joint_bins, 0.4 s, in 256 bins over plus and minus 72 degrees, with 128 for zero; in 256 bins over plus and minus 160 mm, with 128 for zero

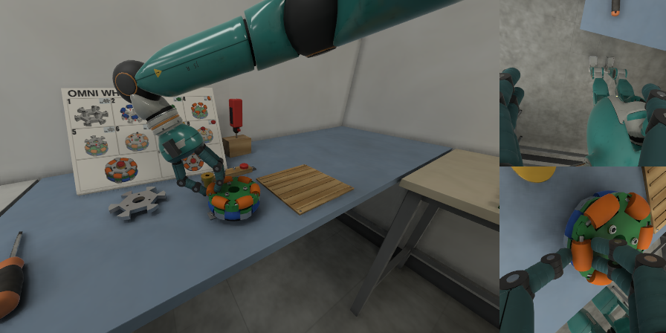R joints 87 36 -86 67 -90 100 -2, 486 -199 62, -28 -34 -90, -56 -70 44, 18, tips 0 -19 145, 12 16 146, -12 16 146. L joints 128 79 -78 102 -54 109 -33, 361 240 452, 0 0 -100, 0 -100 0, 126, tips 0 75 145, 12 -74 147, -12 -74 147. Torso joints 482. Base. Head -40 26. Camera 178 -59 269, 69 -58 -43, -64 -77 0

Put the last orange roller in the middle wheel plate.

128 128 128 128 128 128 128 52 128 124 129 128 133 128 128 133 128 128 128 128 128 128 128 128 255 128 128 128 128 128 128 128 128 128 128 128 128 128 128 128
